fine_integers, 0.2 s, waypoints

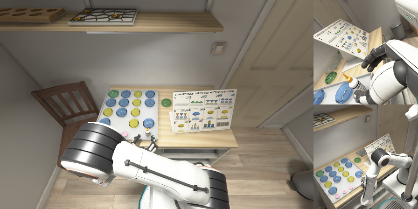R 356 228 82, 92 -17 -36, -19 -98 0, 65, tips 21 23 177, 33 109 178, 9 110 178, -14 57 93, -31 56 84. Base. Head 0 50. Camera 16 159 828, 64 0 -77, 0 -100 0
35632,22811,8226,24954,-2339,17151,6539,2122,2309,17673,3342,10948,17793,885,11008,17782,-1405,5738,9334,-3069,5596,8407,0,0,0,-12,8808

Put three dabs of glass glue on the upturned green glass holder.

36729,22606,7477,24962,-2359,17174,6565,2114,2256,17673,3348,10911,17786,891,10943,17779,-1406,5738,9348,-3047,5598,8411,30,-47,6,-57,8806
